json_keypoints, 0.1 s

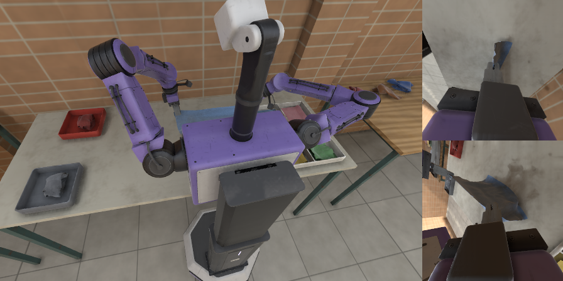R 434 -166 1029, 20 75 -63, 51 -63 -59, 2. L 448 160 1014, -8 -13 -99, 100 -4 -8, 2. Base. Camera -306 190 1667, 63 -17 -76, -23 -97 3
{"right": {"points": [410.1, -256.2, 1104.5, 428.7, -159.3, 1035.3, 440.0, -173.4, 1022.2]}, "left": {"points": [457.3, 176.0, 1132.9, 458.7, 159.5, 1013.6, 436.8, 160.3, 1015.2]}, "base": [0.0, 0.0, 0.000]}

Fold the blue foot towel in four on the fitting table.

{"right": {"points": [390.8, -254.5, 1091.8, 402.3, -159.2, 1019.0, 412.5, -171.8, 1007.0]}, "left": {"points": [433.0, 177.5, 1115.1, 432.1, 161.5, 995.7, 410.4, 162.1, 997.8]}, "base": [0.2, 0.0, 0.000]}
